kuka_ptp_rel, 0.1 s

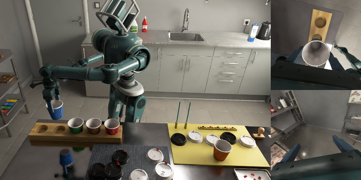R joints -48 33 20 133 13 -22 26, 363 -370 85, 93 -1 -38, 0 -100 0, 110. L joints 96 26 -91 63 -86 94 -3, 586 183 221, 0 0 -100, -64 -77 0, 83. Torso joints 502. Base. Camera 817 1182 898, -53 -67 -52, -80 60 3

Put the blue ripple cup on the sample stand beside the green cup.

R: PTP_REL {A1 -0.07, A2 0.05, A3 0.06, A4 -0.09, A5 0.08, A6 0.14, A7 0.03}
L: PTP_REL {A1 -0.69, A2 -0.42, A3 -0.25, A4 -0.12, A5 -0.34, A6 -0.69, A7 0.60}
L: GRIP(81.0)
